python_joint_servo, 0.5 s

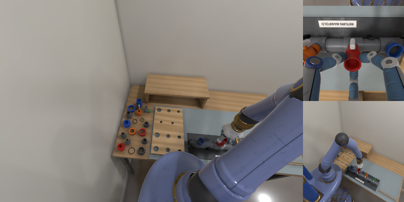R joints 48 27 12 130 -13 24 -85, 335 -213 138, 1 -1 -100, 50 86 0, 26, tips 0 -23 146, 17 10 144, -17 11 145. Torso joints 585. Base. Camera 15 158 843, 61 6 -79, 10 -100 0
arm.servo_j([0.840, 0.465, 0.206, 2.270, -0.235, 0.416, -1.485])
arm.gripper.move(0.026)
arm.move_thumb(0.000, -0.023, 0.146)
arm.move_index(0.017, 0.010, 0.144)
arm.move_middle(-0.017, 0.011, 0.145)
torso.move(0.585)
base.move(0.000, 0.000, 0.000)

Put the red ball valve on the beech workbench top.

arm.servo_j([0.857, 0.433, 0.224, 2.269, -0.220, 0.451, -1.500])
arm.gripper.move(0.011)
arm.move_thumb(0.000, 0.003, 0.132)
arm.move_index(-0.008, -0.006, 0.126)
arm.move_middle(0.009, -0.006, 0.125)
